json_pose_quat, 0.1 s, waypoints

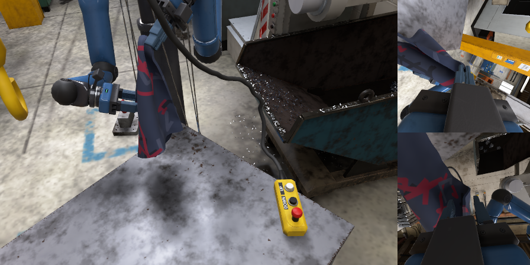R 499 -117 1070, 11 94 -31, -99 12 0, 46. L 577 -54 1292, 48 -67 -57, 33 -46 82, 4. Camera 1293 -76 1623, -73 12 -67, 22 97 -6
{"right": {"position": [0.499, -0.117, 1.070], "rotation": [0.440, -0.537, 0.604, 0.390], "gripper": 0.046}, "left": {"position": [0.577, -0.054, 1.292], "rotation": [0.442, 0.844, 0.269, 0.141], "gripper": 0.004}}

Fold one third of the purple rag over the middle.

{"right": {"rotation": [0.441, -0.536, 0.606, 0.388], "gripper": 0.002}, "left": {"position": [0.576, -0.055, 1.291], "rotation": [0.440, 0.843, 0.273, 0.143], "gripper": 0.002}}
